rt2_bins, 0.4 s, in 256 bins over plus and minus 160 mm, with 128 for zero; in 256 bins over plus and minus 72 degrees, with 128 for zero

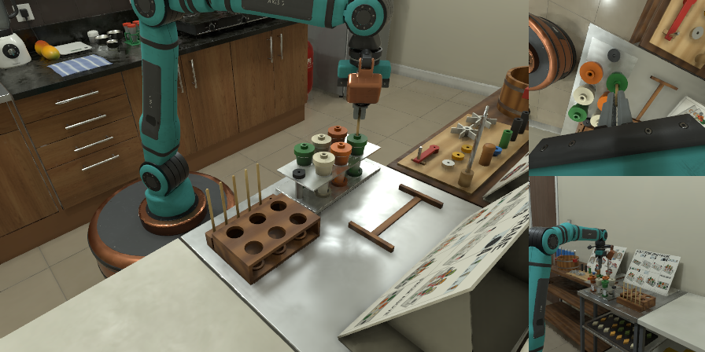R 746 50 182, 0 0 -100, 94 34 0, 5. Camera 997 -751 570, -46 69 -56, 85 52 -5

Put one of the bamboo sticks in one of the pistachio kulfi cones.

0 128 128 121 128 128 128 255
